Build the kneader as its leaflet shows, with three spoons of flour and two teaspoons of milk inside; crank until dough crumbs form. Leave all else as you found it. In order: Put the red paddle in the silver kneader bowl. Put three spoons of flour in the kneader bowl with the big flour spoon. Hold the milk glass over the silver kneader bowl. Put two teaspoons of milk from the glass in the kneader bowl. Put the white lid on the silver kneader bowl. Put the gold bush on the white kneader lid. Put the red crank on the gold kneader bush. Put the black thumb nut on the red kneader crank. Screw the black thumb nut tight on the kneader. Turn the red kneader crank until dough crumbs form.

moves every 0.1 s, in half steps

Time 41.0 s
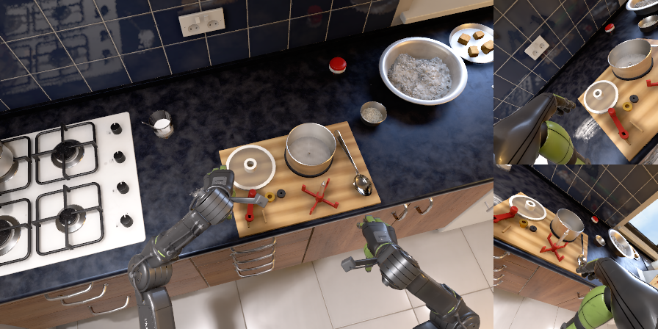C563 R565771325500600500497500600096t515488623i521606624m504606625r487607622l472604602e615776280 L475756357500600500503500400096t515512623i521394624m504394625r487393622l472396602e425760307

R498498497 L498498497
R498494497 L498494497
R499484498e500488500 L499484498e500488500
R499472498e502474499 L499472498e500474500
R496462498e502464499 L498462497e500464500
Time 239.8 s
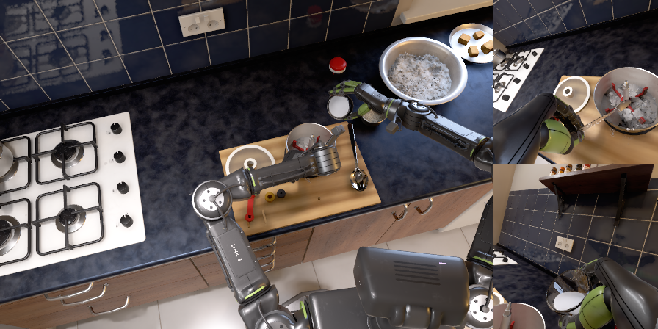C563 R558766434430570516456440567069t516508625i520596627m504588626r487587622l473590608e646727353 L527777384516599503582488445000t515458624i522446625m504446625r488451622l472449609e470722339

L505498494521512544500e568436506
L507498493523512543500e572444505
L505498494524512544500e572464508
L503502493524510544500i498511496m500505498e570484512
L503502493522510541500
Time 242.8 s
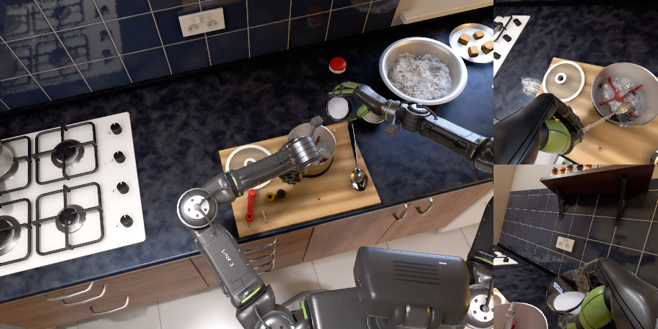C563 R558766433430569516456440567069t516508625i521596627m504588626r487587622l473590608e647727353 L527778384551586495577452458000t515458624i521446625m504446625r488451622l472449609e459724332

R489502481 L500506493484486450500e455540475
R486500478 L500506493486484449500t500486495
R486502478498500501500 L501504492487484450500
R486504478 L507504490488486452500
R485504476 L512504489489486451500
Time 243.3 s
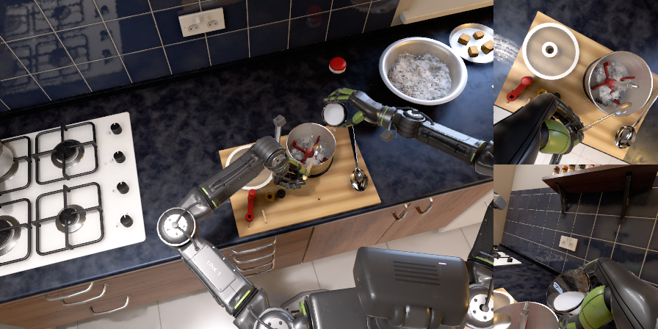C563 R554768428430570514456441568069t516508625i521596627m504588626r487587622l473590608e649729353 L529778382585553494550417477000t515459624i521447625m504446625r488451622l472449609e447736325

R485506476497500500500 L515506490492486451500
R485504476 L517506490492486451500
R489502478 L517504490491486453500
R492504481498500501500 L517504490491486457500
R493502483 L511500495496492473500
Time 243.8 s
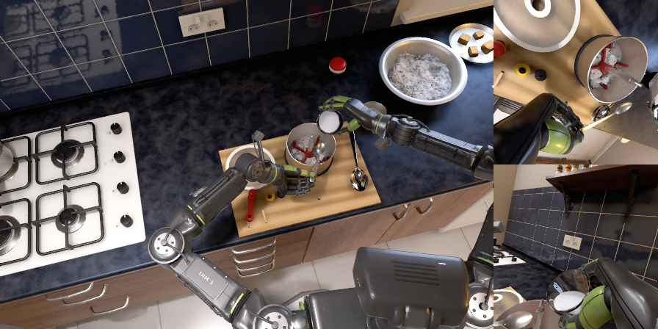C563 R550770422430570513456443569069t516508625i521596627m504588626r487587622l473590608e651733352 L534779380599511504511401490000t514459624i521447625m504446625r488451622l472449609e440750317

R494502485 L503498498
R497500490t499526497i501495501 L502498499500500497500
R500500493
R499498496 L500498497
hold
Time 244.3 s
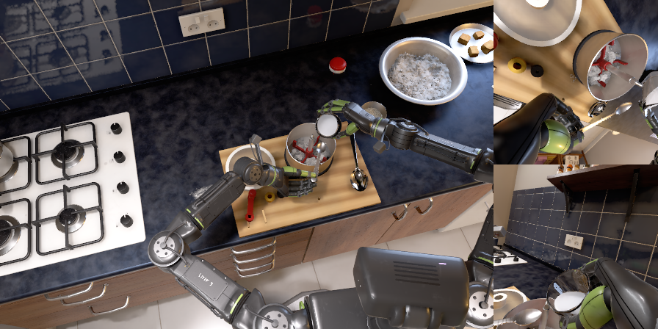C563 R549771420429570513456443569069t515508625i522595627m504588626r487587622l473590608e652735352 L535779380600506505506401490000t514459624i521447625m504446625r488451622l472449609e439752316

hold
hold
hold
hold
Rt502526497
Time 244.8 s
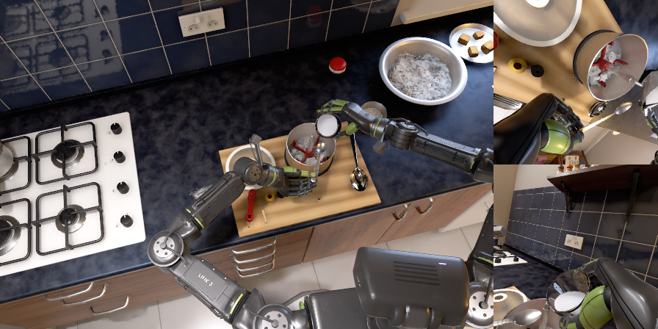C563 R549771420429570513456443569069t514508625i522595627m504588626r487587622l473590608e651735352 L535779380600506505507401490000t514459624i521447625m504446625r488451622l472449609e439752316

hold
hold
hold
hold
hold
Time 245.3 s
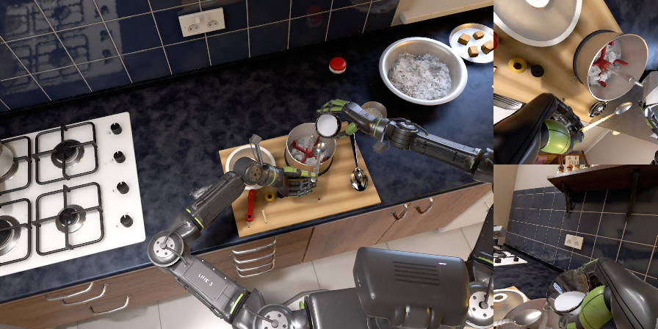C563 R549771420429570513456443569069t515508625i522595627m504588626r487587622l473590608e651735352 L535779380600506505507401490000t514459624i521447625m504446625r488451622l472449609e439752316

hold
hold
hold
hold
hold
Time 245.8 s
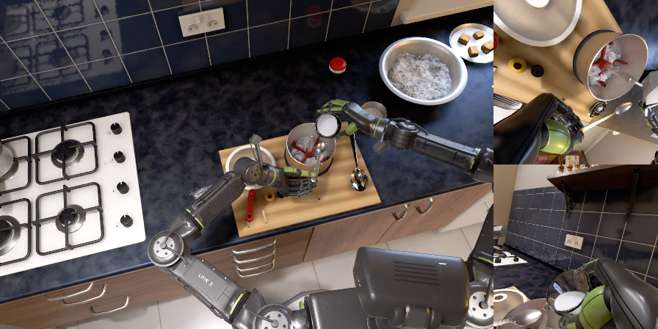C563 R549771420429570513456443569069t515508625i522595627m504588626r487587622l473590608e651735352 L535779380600506505507401490000t514459624i521447625m504446625r488451622l472449609e439752316

hold
hold
hold
hold
hold
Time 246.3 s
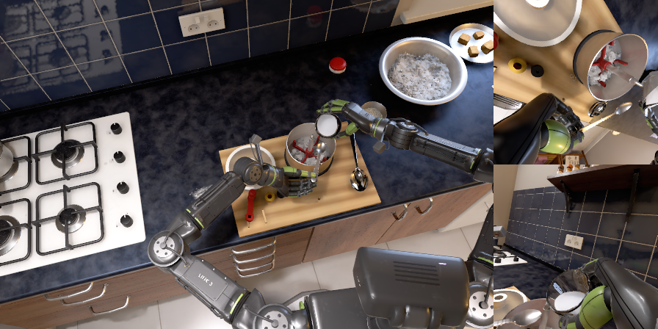C563 R549771420429570513456443569069t515508625i522595627m504588626r487587622l473590608e651735352 L535779380600506505507401490000t514459624i521447625m504446625r488451622l472449609e439752316

hold
hold
hold
hold
hold
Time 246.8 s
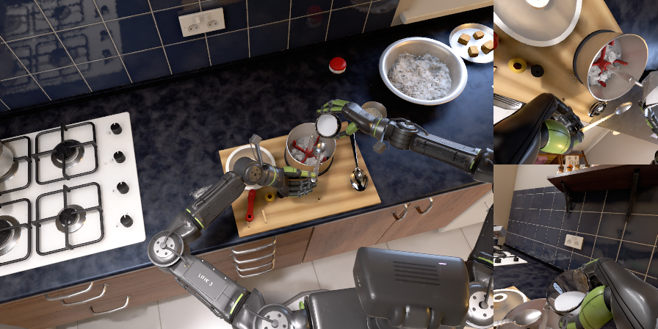C563 R549771420429570513456443569069t515508625i522595627m504588626r487587622l473590608e651735352 L535779380600506505507401490000t514459624i521447625m504446625r488451622l472449609e439752316

R500494497497500500500 L503492488497496502500
R500492497496500501500 L508486480493492505500t502486495
R500490497493500500500 L508480477493490505500
R503490498488500501500 L508480480494492502500
R502486499487500502500t503526497i499496501 L508478484494494502500e497478500
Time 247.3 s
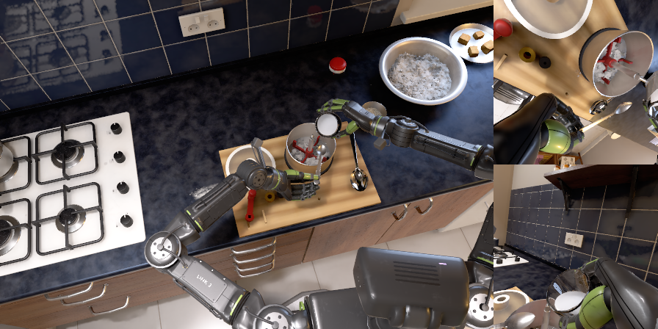C563 R549770420429570508456447573069t515508625i522595627m504588626r487587622l473590608e650730352 L536775376599509511510401496000t515459624i521447625m504446625r488451622l472449609e438748315

R502486499482500503500 L506476488497494502500
R502484499480500502500 L507472493497496502500
R503480500477500502500 L507468495
R502482499475500503500t500526497r500501500 L508468497497500500500
R503482498475500503500e470464499 L506466498
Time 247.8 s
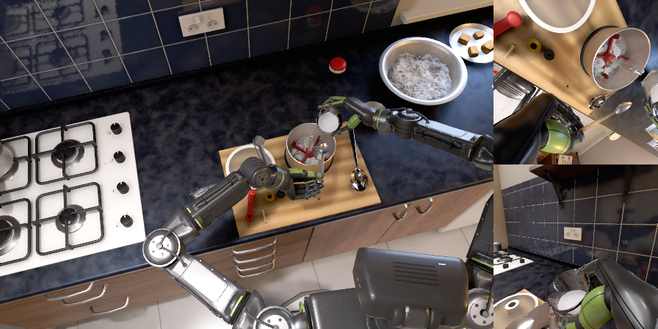C563 R549766420427568494458461582070t517508625i521597627m504587626r487587622l473590608e642716352 L538768375598511514511401500000t515459624i521447625m504446625r488451622l472449609e438743316

R503484498477500502500e477474499 L506466498498498501500
R503482498477500502500r500499500e477478499 L506468498498498501500
R504484495478500501500e480484500 L508470497
R502482496481500501500e486490500 L506470498497498500500
R502486496484500502500 L506468498
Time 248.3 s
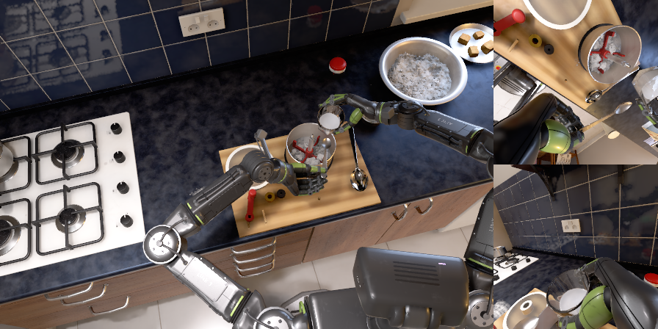C563 R550762419425564480458479588070t516508625i521597627m504587626r487587622l473590608e637711351 L539760375598512515512401502000t515459624i521447625m504446625r488451622l472449609e440739317

R502488496487500502500 L506466498
R502490496491500501500 L506468501497500500500
R502492496494500502500e501506502 L505468507496500501500
L505468511494500502500
L507470513493500500500
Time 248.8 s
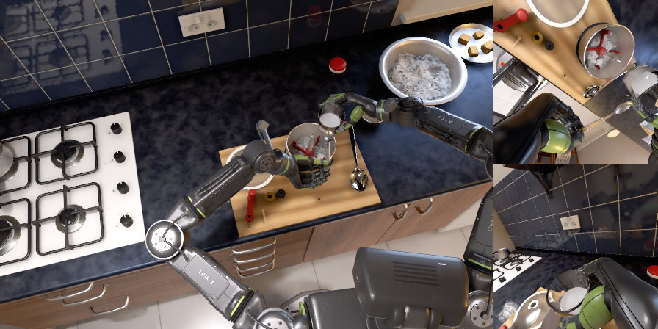C563 R550761419424560475458486590070t516508625i521597627m504587626r487587622l473590608e636710351 L540752377598513515512401505000t515459624i521447625m504446625r488451622l472449609e442735320

L505470514493500500500
L504472512494500502500
L503480508
hold
hold
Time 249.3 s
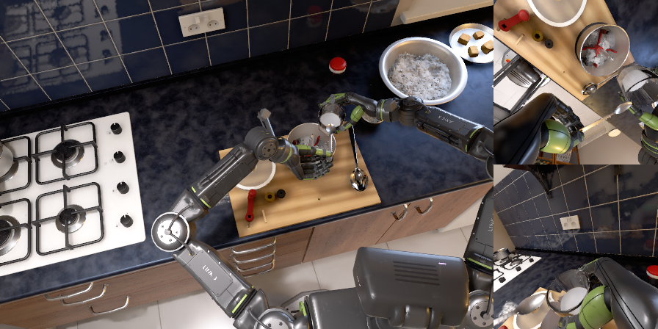C563 R550761419424560475458486590070t516508625i521597627m504587626r487587622l473590608e636710351 L541746380598514515513401510000t515459624i521447625m504446625r488451622l472449609e446733323

hold
L503494510490498500500
L506488525480498500500
R502498499 L508486531478500501500
L508486531480500502500
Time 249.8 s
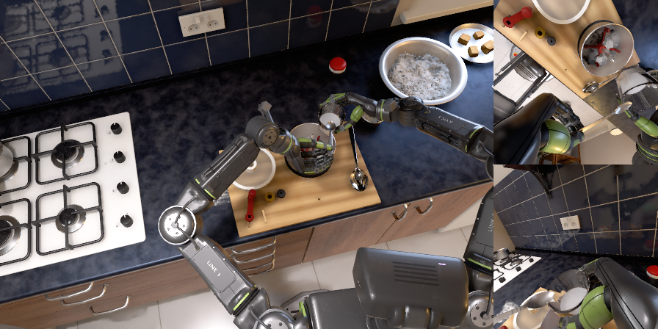C563 R550761419424561475459485590070t516508625i521597627m504587626r487587622l473590608e636710351 L542745385598516513513403521000t515459624i521447625m504446625r488451622l472449609e451731328

L507486530480500502500
L507486530478500501500
L507492530477500502500
L508498531475498503500
L508502531472498503500
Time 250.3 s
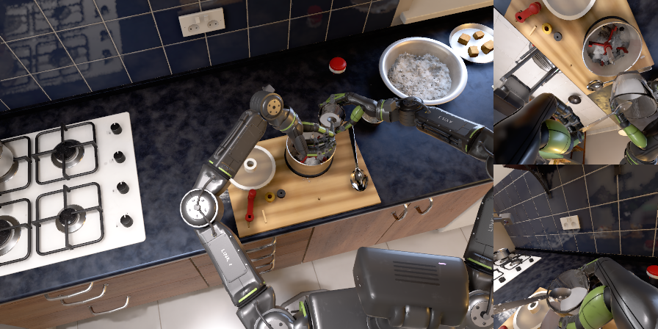C563 R550761419424560475458485590070t516508625i521597627m504587626r487587622l473590608e636710351 L544743394597522509516411542000t515459624i521447625m504446625r488451622l472449609e463729337

L505504531471500504500
L504508527473500504500
L504510522478500504500
Ri501494501r500501500 L502514516484500502500
L501514512488500501500
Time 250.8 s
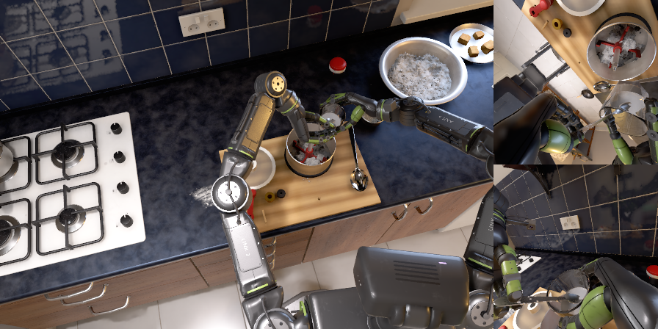C563 R550761419424560475458485590070t515508625i521597627m504587626r487587622l473590608e636710351 L545746401596526503519424562000t515459624i521447625m504446625r488451622l472449609e480729345

L501514509490498500500
Rt501527497m500487498r500499500 L503514508493498500500
L500508503496500501500
L499502498
L499498496
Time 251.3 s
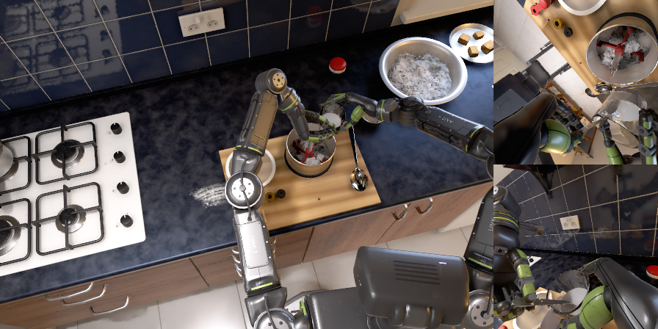C563 R550761419424560475458485590070t514507625i522597627m504587626r487587622l473590608e636710351 L545749404596527502519428566000t515459624i521447625m504446625r488451622l472449609e487730347

Rt503528497r500501500
hold
hold
hold
Rt504528497i500495501r500499500
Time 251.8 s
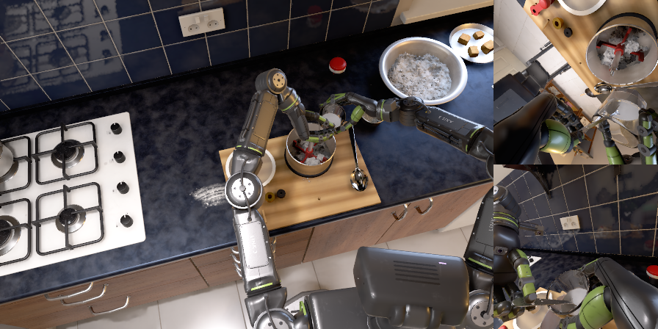C563 R550761419424560475458485590070t514507625i522597627m504587626r487588622l473590608e637710351 L545749404596527502519428566000t515459624i521447625m504446625r488451622l472449609e487730347

hold
L500498493
hold
hold
hold
